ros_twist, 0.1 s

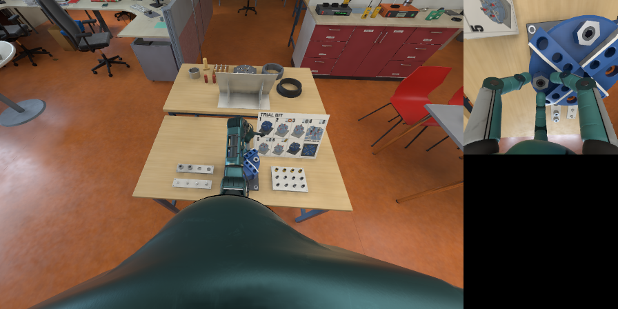R 585 -116 206, -1 0 -100, -72 70 0, 38, tips 0 -27 152, 24 14 152, -24 14 152. Camera 98 -6 917, 52 -5 -85, -9 -100 0

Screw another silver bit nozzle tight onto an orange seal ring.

twist: {linear: {x: -0.001, y: 0.003, z: -0.009}, angular: {x: -0.03, y: -0.03, z: 0.67}}
gripper: {position: 0.038}
thumb: {thumb_x: 0.000, thumb_y: 0.000, thumb_z: 0.000}
index: {index_x: 0.000, index_y: 0.000, index_z: 0.000}
middle: {middle_x: 0.000, middle_y: 0.000, middle_z: 0.000}
